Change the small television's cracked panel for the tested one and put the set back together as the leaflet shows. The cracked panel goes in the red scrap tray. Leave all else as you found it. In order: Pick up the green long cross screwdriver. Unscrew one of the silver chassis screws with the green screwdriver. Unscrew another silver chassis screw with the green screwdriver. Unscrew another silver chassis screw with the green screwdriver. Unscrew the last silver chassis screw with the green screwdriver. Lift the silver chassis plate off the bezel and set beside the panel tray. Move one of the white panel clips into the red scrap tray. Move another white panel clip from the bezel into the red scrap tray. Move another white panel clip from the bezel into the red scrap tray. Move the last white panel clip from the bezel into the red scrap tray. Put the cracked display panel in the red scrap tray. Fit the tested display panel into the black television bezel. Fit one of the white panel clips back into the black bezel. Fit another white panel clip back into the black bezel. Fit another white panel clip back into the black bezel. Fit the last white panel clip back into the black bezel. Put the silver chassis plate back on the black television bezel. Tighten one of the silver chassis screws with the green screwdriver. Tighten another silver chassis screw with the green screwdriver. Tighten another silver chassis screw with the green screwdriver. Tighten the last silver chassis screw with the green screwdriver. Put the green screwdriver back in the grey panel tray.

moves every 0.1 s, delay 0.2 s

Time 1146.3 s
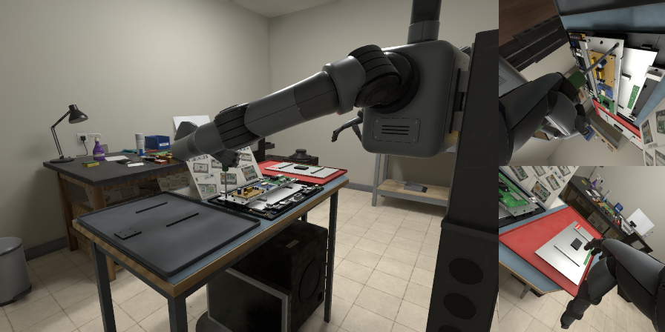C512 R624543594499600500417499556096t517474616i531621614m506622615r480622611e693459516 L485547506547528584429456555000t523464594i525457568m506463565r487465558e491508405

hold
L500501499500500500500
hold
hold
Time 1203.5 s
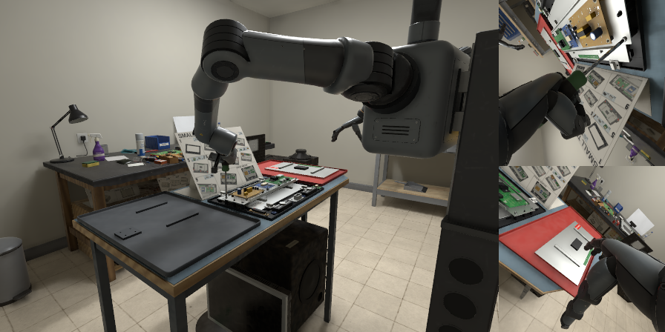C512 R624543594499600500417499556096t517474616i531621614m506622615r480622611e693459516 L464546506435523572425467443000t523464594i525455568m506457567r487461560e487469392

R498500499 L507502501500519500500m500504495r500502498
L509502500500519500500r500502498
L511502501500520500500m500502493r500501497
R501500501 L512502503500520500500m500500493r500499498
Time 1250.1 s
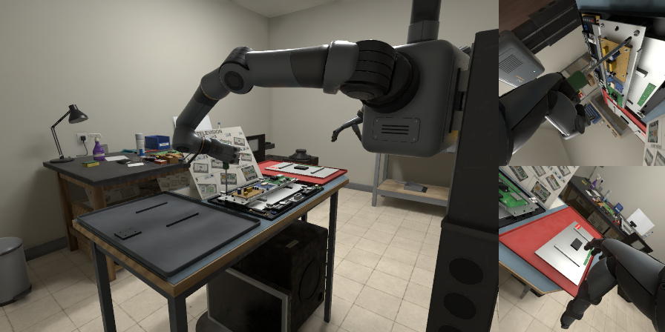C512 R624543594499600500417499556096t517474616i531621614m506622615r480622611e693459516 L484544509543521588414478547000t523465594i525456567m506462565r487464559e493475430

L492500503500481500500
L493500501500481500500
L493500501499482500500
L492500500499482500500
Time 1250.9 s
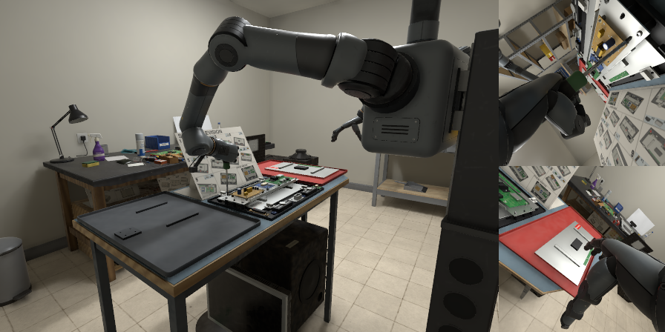C512 R624543594499600500417499556096t517474616i531621614m506622615r480622611e693459516 L475543511489520597403478493000t523465594i525456567m506462565r487463559e489463413

L492499498499482500500m500495501r500497501
L492499497499482500500m500494502
L493499497500482500500m500495500r500497500
L493500496500482500500m500496498r500497499
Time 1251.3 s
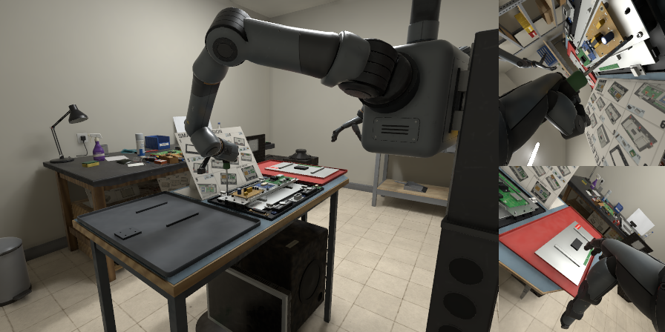C512 R624543594499600500417499556096t517474616i531621614m506622615r480622611e693459516 L470543510463521590408478467000t523465594i525456568m506459566r487462560e488461405

L492501495500481500500m500499495r500498498
L492501494500481500500
L493500494500482500500m500503496r500501499
L494499494501483500500m500504495r500502498
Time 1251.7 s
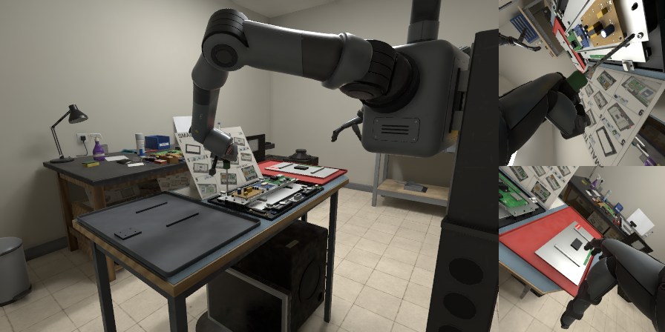C512 R624543594499600500417499556096t517474616i531621614m506622615r480622611e693459516 L466544507438521576421478442000t523464594i525456568m506457567r487462560e487465396

L494499494501484500500m500504495
L495500495500489501500m500503494r500501497
L497500498m500502494r500499498
Lm500500494r500498498
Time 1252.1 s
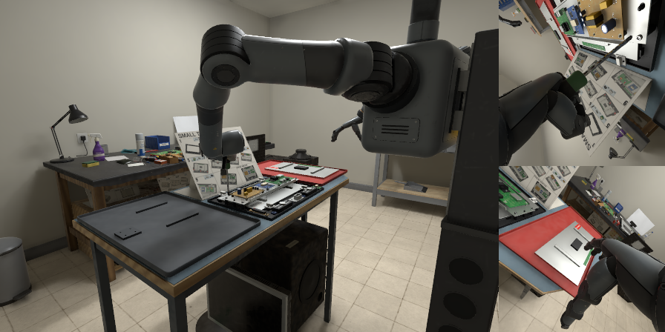C512 R624543594499600500417499556096t517474616i531621614m506622615r480622611e693459516 L462544504422522559437478425000t523465594i525457567m506461566r487464559e487474388

hold
L500500500500499500500
L499499497500492500500
L497499495501485500500
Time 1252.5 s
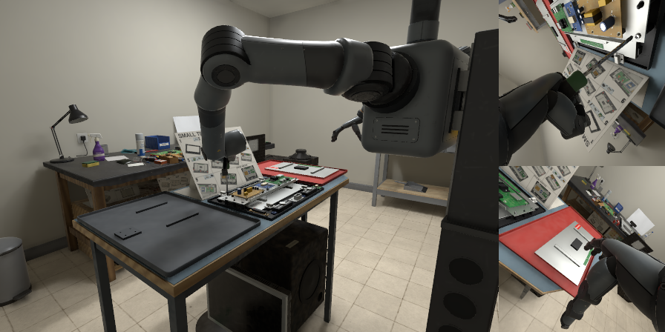C512 R624543594499600500417499556096t517474616i531621614m506622615r480622611e693459516 L462544504421521557439478424000t523465594i525457567m506462565r487464559e487474388

L495500493500482500500
L495500492500481500500
L496500491500481500500e499497515
L498500491500481500500
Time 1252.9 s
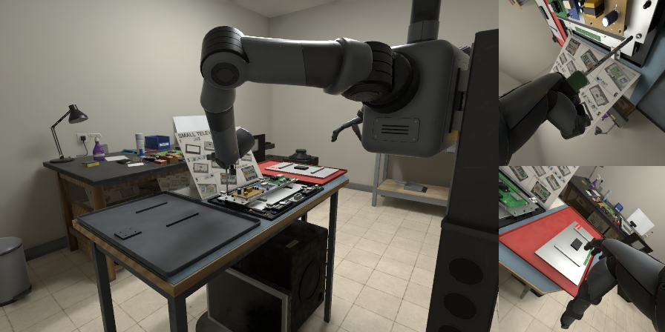C512 R624543594499600500417499556096t517474616i531621614m506622615r480622611e693459516 L460544501410521539457478413000t523465594i525457567m506462565r487464559e486474390

L498499491500481500500
L498499491499481500500
L499499491499481501500
L500499491500481501500
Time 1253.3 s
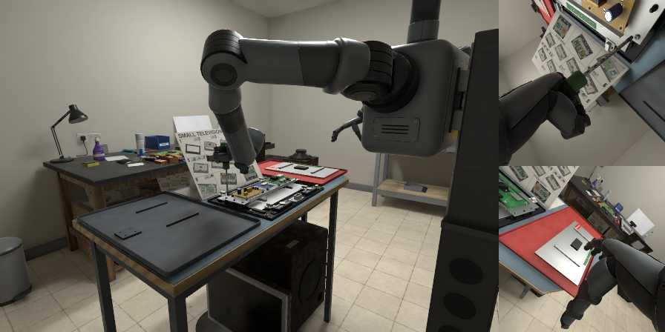C512 R624543594499600500417499556096t517474616i531621614m506622615r480622611e693459516 L458544496403521513482478404000t523465594i525457567m506462565r487464559e486474396

L500499491500481500500
L500499491500480500500e501506520
L501499492501480500500e501505521
L502499492501481500500e502505520
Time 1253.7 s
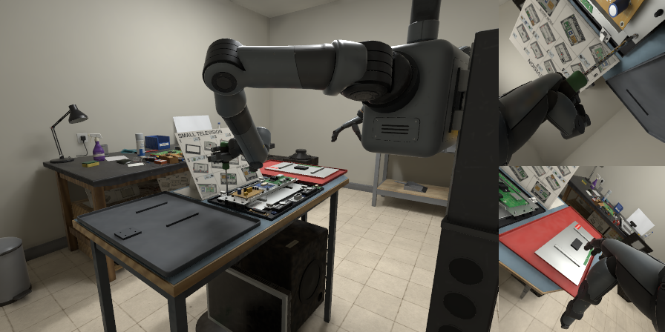C512 R624543594499600500417499556096t517474616i531621614m506622615r480622611e693459516 L458544490403521486510477403000t523465594i525457567m506462565r487464559e486476403

L503500492500481500500
L503499492500481500500
L504498493500481500500
L504499493500481500500
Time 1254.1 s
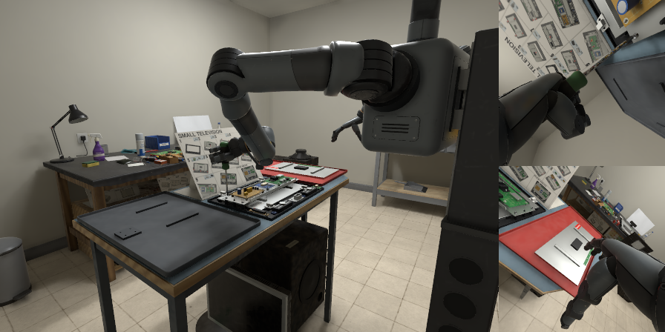C512 R624543594499600500417499556096t517474616i531621614m506622615r480622611e692458516 L459544486411521459537477410000t523465594i525456567m506462565r487464559e487479411

L504499493500482500500
L504499493500482500500
L505500492500481500500
L506501492500481500500
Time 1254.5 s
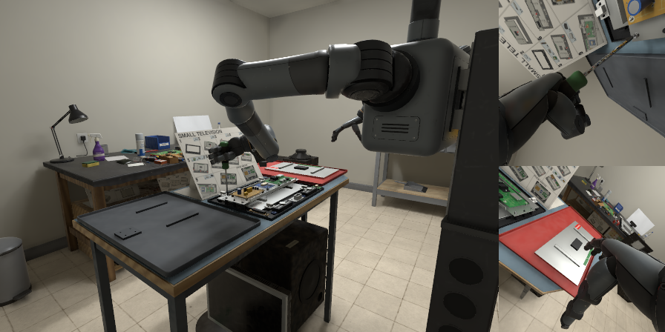C512 R624543594499600500417499556096t517474616i531621614m506622615r480622611e692458516 L461543481426521436560477423000t523465594i525456567m506462565r487464559e488484418

L506501494500484500500e505506513
L505500496500488500500e505500514
L504500498500491500500e505493514
L503500498501493500500e504488513
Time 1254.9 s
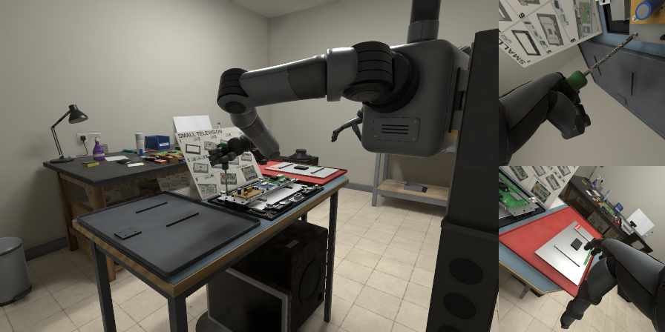C512 R624543594499600500417499556096t517474616i531621614m506622615r480622611e693459516 L465544478445521419578477441000t523465594i525456567m506462565r487464559e491488424

L502500499500496500500e503492509
Le501497503
hold
L500501499501500500500
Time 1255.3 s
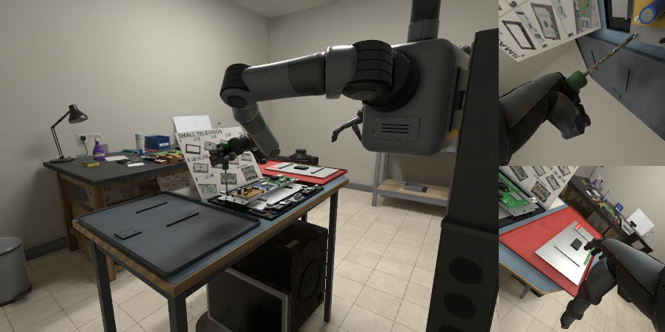C512 R624543594499600500417499556096t517474616i531621614m506622615r480622611e692458516 L466544477452520415582477448000t523465594i525456567m506462565r487464559e492485429

hold
hold
L501500500500500501500e501497504
L501500501499500503500e503495507
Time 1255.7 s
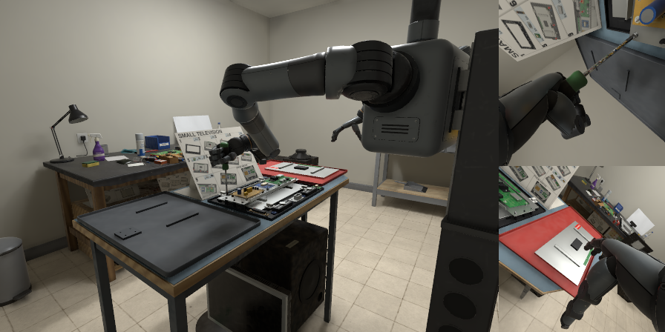C512 R624543594499600500417499556096t517474616i531621614m506622615r480622611e692459516 L466544477452521415583478448000t523465594i525456567m506462565r487464559e492484429

L502500501e503496507
L502501501500499502500e503497505
L500502499e502497504
L500502499e501497503
